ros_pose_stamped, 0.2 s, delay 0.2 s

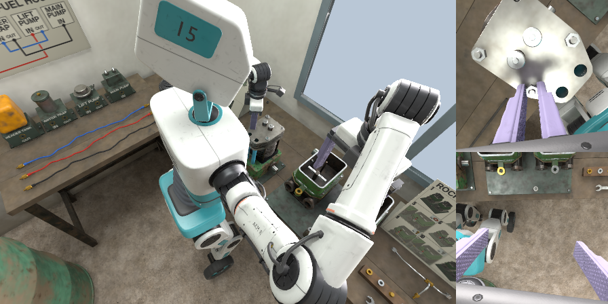R 247 -365 536, 0 0 -100, 0 -100 0, 128. L 317 80 287, 0 0 -100, -57 -82 0, 16. Base. Camera -118 -462 1036, 29 51 -81, 87 -49 1
right_pose: {position: {x: 0.2466, y: -0.3649, z: 0.5359}, orientation: {x: 1.000, y: 0.000, z: 0.000, w: 0.000}}
right_gripper: {position: 0.1280}
left_pose: {position: {x: 0.3172, y: 0.0804, z: 0.2870}, orientation: {x: 0.953, y: -0.301, z: 0.000, w: 0.002}}
left_gripper: {position: 0.0162}
base: {forward: 0.0000, left: 0.0000, turn_left: 0.000}

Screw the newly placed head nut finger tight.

right_pose: {position: {x: 0.2466, y: -0.3650, z: 0.5358}, orientation: {x: 1.000, y: 0.000, z: 0.000, w: 0.000}}
left_pose: {position: {x: 0.3172, y: 0.0803, z: 0.2869}, orientation: {x: 0.830, y: -0.558, z: -0.001, w: 0.002}}
left_gripper: {position: 0.0312}
base: {forward: -0.0002, left: 0.0000, turn_left: 0.000}
